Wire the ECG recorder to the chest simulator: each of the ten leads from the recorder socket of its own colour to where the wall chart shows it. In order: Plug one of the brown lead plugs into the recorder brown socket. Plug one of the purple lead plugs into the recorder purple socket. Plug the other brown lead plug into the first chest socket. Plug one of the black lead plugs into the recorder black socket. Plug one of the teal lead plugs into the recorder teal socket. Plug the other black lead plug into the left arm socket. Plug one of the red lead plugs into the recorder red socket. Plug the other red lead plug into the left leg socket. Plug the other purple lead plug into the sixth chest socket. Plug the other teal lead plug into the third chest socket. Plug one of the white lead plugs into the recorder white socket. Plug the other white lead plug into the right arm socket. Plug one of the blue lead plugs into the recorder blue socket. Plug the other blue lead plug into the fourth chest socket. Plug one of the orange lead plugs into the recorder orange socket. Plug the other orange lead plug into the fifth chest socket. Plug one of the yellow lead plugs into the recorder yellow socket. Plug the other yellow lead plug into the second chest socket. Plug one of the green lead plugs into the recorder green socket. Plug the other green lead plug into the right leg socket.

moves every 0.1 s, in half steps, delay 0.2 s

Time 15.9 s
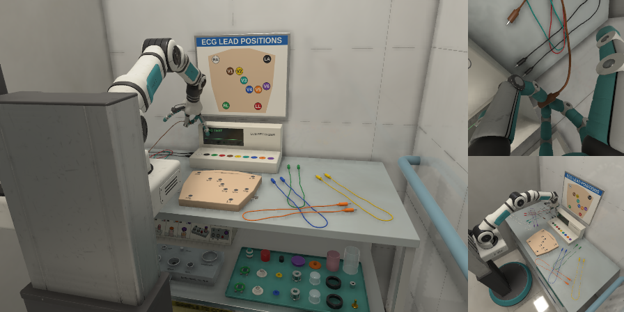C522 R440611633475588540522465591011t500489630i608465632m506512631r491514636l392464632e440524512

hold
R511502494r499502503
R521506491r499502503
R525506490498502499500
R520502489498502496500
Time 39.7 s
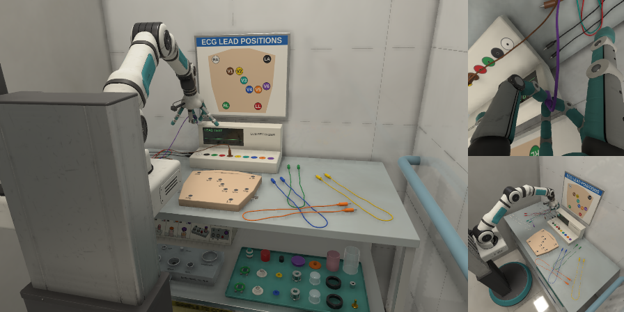C522 R451604619508594532523467591015t500489630i606465635m507512632r488517642l389464631e435507502

R529506372486500507500
R550508377484500507500
R579506399484500510500
R604502426485500508500
R622502450486500507500
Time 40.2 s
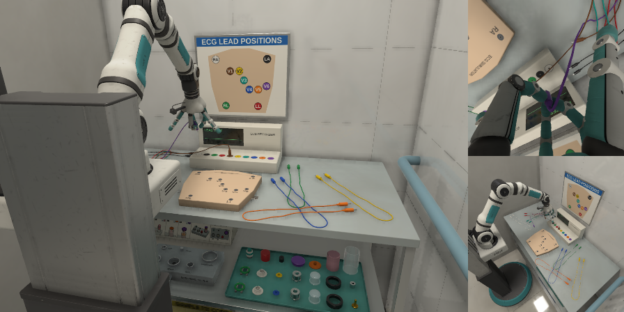C522 R458606587502597522524478594015t500489630i607465634m507512632r488517642l389464631e440492486

R629504466488500505500
R631504473489500506500
R630502475490498505500
R633500474489498504500
R631500476489500504500
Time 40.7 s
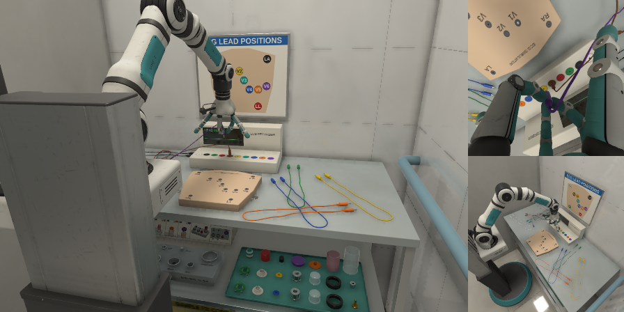C522 R491607576496599512525490596015t500489630i607465634m507512632r488517642l389464631e456498488

R631502486490500505500
R625502499492500503500
R595506516
R560510528
R542512537500500500500
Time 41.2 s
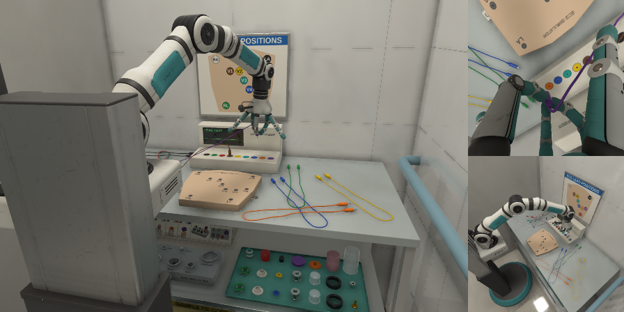C522 R525607573491600503525500597015t500489630i607465634m507512632r488517642l389464631e473517494

R538520535
R531550529
R520578520
R508580509
R502560501
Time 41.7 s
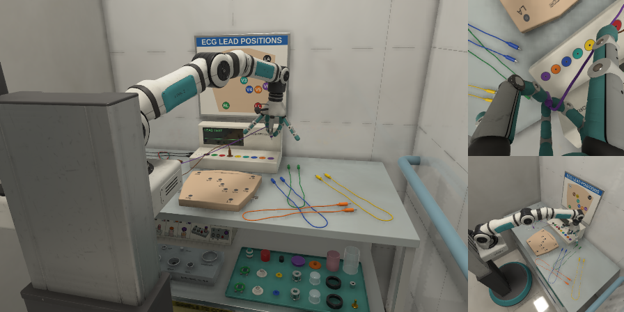C522 R536616582491600502525501597015t500489630i607465634m507512632r488517642l389464631e480543501

R498530499
hold
hold
hold
R497498497
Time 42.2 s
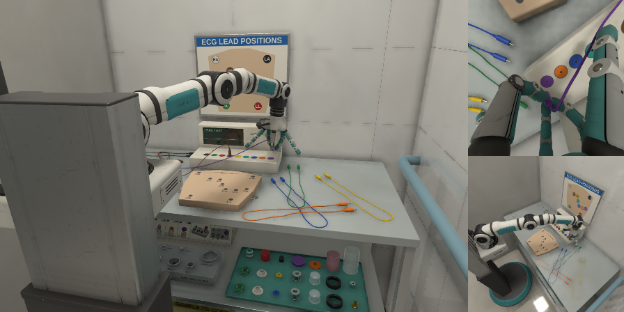C522 R537628583491600502525500597015t500489630i607465634m507512632r488517642l389464631e481549501

hold
R498500496
R498506496500500497500
R498510496
R497512497
R497508497498500499500
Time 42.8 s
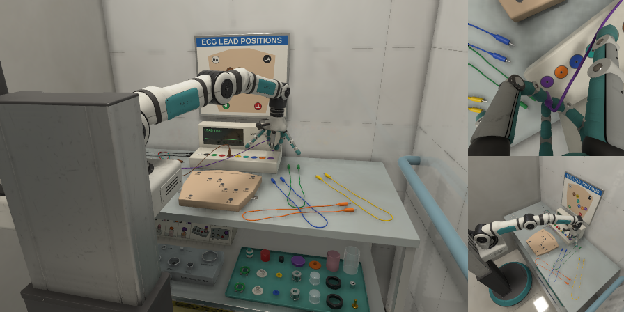C522 R537629583492600502525500597015t500489630i607465634m507512632r488517642l389464631e480548501

R497502497
hold
R498498496
hold
hold
